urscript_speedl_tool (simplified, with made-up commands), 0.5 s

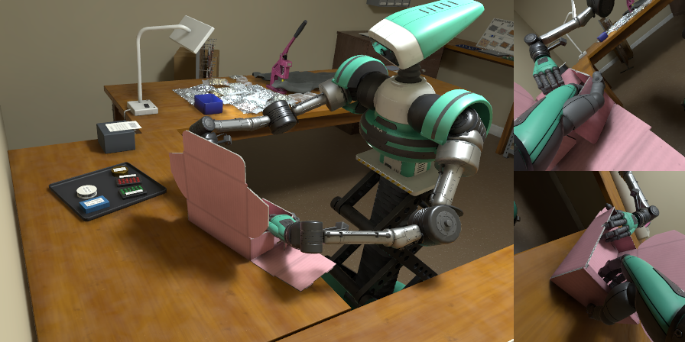R -68 670 1092, -17 95 -28, 74 -7 -67, 42, tips 15 18 124, 21 76 126, 4 75 126, -13 75 122, -28 77 109. L 118 708 967, -11 93 35, 38 37 -85, 0, tips 60 -96 70, 22 -97 125, 10 -96 123, -13 -97 122, -29 -91 109. Base. Camera 1525, 4 46 89, 100 -8 0

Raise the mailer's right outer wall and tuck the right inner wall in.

right: speedl(in_tool([-0.001, -0.002, 0.003, 0.01, -0.03, 0.00]), a=5)
right: rq_move(149)
right: set_thumb([0.000, 0.002, 0.000])
right: set_index([-0.001, 0.002, 0.000])
right: set_middle([0.000, -0.008, -0.001])
right: set_ring([0.001, -0.007, 0.000])
right: set_little([0.000, -0.006, 0.000])
left: speedl(in_tool([0.000, 0.000, 0.000, 0.00, 0.00, 0.00]), a=5)
left: rq_move(254)
left: set_thumb([0.000, 0.000, 0.000])
left: set_index([0.000, 0.000, 0.000])
left: set_middle([0.000, 0.000, 0.000])
left: set_ring([0.000, 0.000, 0.000])
left: set_little([0.000, 0.000, 0.000])
set_base([0.000, 0.000, 0.000])
